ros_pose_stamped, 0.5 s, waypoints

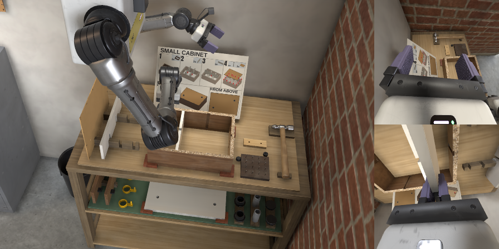R 186 100 232, 0 0 -100, -100 -1 0, 12. L 353 324 435, 89 -13 -44, -18 -98 -6, 94. Base. Camera 353 -1102 1416, -5 69 -73, 99 12 5
right_pose: {position: {x: 0.1858, y: 0.1002, z: 0.2319}, orientation: {x: 0.712, y: -0.703, z: 0.000, w: 0.001}}
right_gripper: {position: 0.0118}
left_pose: {position: {x: 0.3526, y: 0.3235, z: 0.4346}, orientation: {x: 0.844, y: -0.092, z: 0.528, w: 0.021}}
left_gripper: {position: 0.0940}
base: {forward: 0.0000, left: 0.0000, turn_left: 0.000}

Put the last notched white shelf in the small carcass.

right_pose: {position: {x: 0.3569, y: 0.0909, z: 0.2144}, orientation: {x: 0.712, y: -0.702, z: 0.001, w: 0.000}}
right_gripper: {position: 0.0059}
left_pose: {position: {x: 0.3525, y: 0.3236, z: 0.4345}, orientation: {x: 0.844, y: -0.092, z: 0.528, w: 0.021}}
